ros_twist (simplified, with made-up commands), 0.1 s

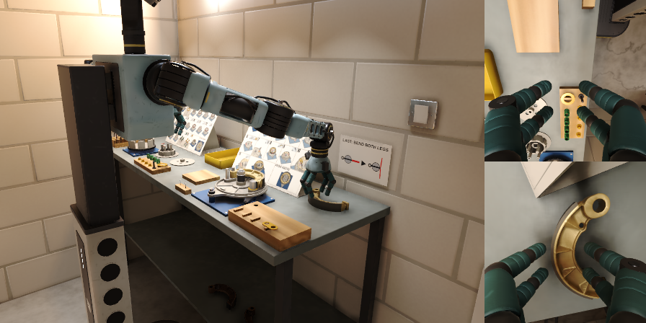R 594 -245 50, 0 0 -100, 97 -26 0, 45, tips 18 -31 131, 19 30 131, -19 31 131, -19 -31 131. L 303 335 200, 0 0 -100, -100 -2 0, 32, tips 19 24 131, 19 -24 131, -19 -24 131, -19 23 131. Base. Camera -319 -1090 527, 55 79 -29, 82 -57 0

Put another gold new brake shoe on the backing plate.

right_twist: {linear: {x: -0.001, y: -0.002, z: -0.043}, angular: {x: 0.00, y: 0.00, z: 0.00}}
right_gripper: {position: 0.045}
right_thumb: {thumb_x: 0.000, thumb_y: 0.000, thumb_z: 0.000}
right_index: {index_x: 0.000, index_y: 0.000, index_z: 0.000}
right_middle: {middle_x: 0.000, middle_y: 0.000, middle_z: 0.000}
right_ring: {ring_x: 0.000, ring_y: 0.000, ring_z: 0.000}
left_twist: {linear: {x: 0.000, y: 0.000, z: 0.000}, angular: {x: 0.00, y: 0.00, z: 0.00}}
left_gripper: {position: 0.032}
left_thumb: {thumb_x: 0.000, thumb_y: 0.000, thumb_z: 0.000}
left_index: {index_x: 0.000, index_y: 0.000, index_z: 0.000}
left_middle: {middle_x: 0.000, middle_y: 0.000, middle_z: 0.000}
left_ring: {ring_x: 0.000, ring_y: 0.000, ring_z: 0.000}
cmd_vel: {linear: {x: 0.000, y: 0.000}, angular: {z: 0.00}}
